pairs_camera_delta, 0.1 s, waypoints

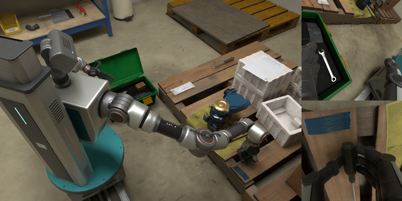R 545 323 1337, 5 69 72, -49 -62 62, 21, tips 0 -24 145, 23 14 147, 0 14 147, -23 15 147. L -294 -119 1598, 82 56 12, -11 35 -93, 126, tips 0 76 145, 23 -74 147, 0 -74 147, -23 -74 147. Base. Camera 1399, -4 -69 -72

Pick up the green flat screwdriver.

R: position x=-1 y=-11 z=-12 rotation rx=+0.0 ry=+0.0 rz=-0.3 grip=-14 thumb thumb_x=+0 thumb_y=+23 thumb_z=-9 index index_x=+0 index_y=-11 index_z=-5 middle middle_x=+0 middle_y=-11 middle_z=-5 ring ring_x=+0 ring_y=-11 ring_z=-5 | L: position x=+0 y=+0 z=+0 thumb thumb_x=+0 thumb_y=+0 thumb_z=+0 | base forward=+0 left=+0 turn_left=+0.0
